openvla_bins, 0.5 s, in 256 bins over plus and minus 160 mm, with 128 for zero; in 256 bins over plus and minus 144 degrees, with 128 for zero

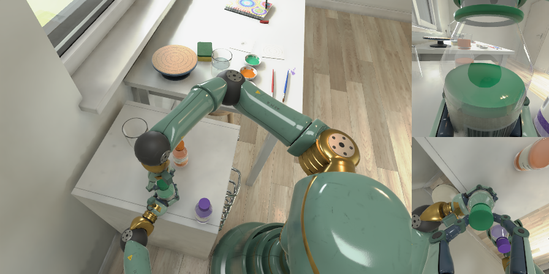R -108 117 585, -4 55 83, 72 -56 41, 22, tips 0 -16 94, 0 17 95. L -95 133 662, 49 -72 50, 87 42 -24, 0, tips 0 9 91, 0 -1 91. Camera 701, 4 -55 -83

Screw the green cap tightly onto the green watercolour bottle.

127 128 129 126 158 173 22 128 128 128 128 128 128 128 128 128 128 128 128 0 128 128 128 128 128 128
